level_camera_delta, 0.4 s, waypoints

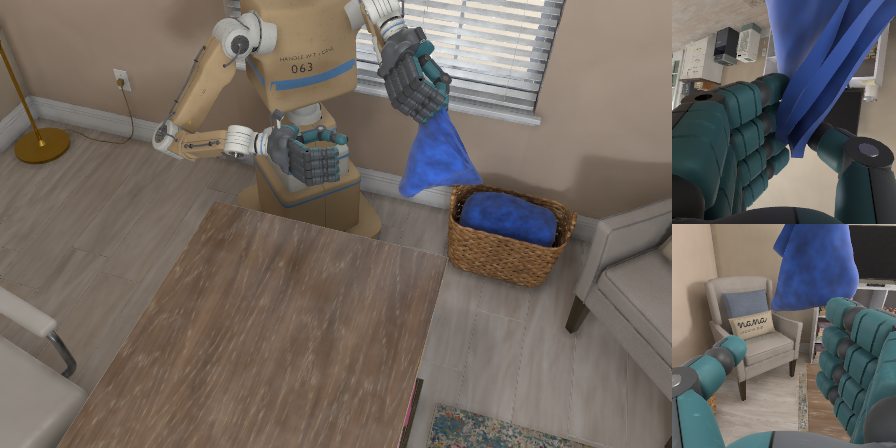R -3 1117 1296, 98 -4 -21, -21 -2 -98, 77, tips 0 -53 180, 43 50 184, 14 50 184, -14 50 184, -43 50 184. L 215 865 1164, 43 50 -75, 81 16 56, 1, tips 0 22 180, 43 -5 183, 14 -5 183, -14 -5 183, -43 -5 183. Camera 2145, 0 73 68, 100 0 0

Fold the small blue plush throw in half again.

R500500500500500500501t500499500i500501500m500500500r500500500l500501500 L500500500500500500499t500474488i500510496m500510496r500510496l500510496
